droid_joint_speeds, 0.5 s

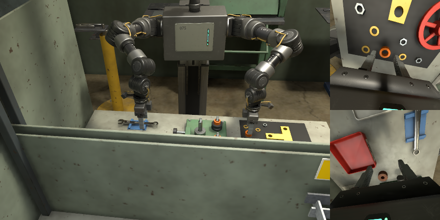R joints 109 18 -126 74 -66 26 59, 628 -239 149, 0 0 -100, -100 6 0, 72. L joints 101 31 -124 93 -62 8 57, 550 282 50, 0 0 -100, 100 -7 0, 50. Torso joints 730. Camera 1691 -22 1019, -80 -8 -60, -7 100 -4

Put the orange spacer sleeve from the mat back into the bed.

[0.00, 0.00, 0.00, 0.00, 0.00, 0.00, 0.00, 0.34, -0.01, 0.00, 0.01, 0.00, -0.01, -0.01, 0.01, 0.54, 0.001]
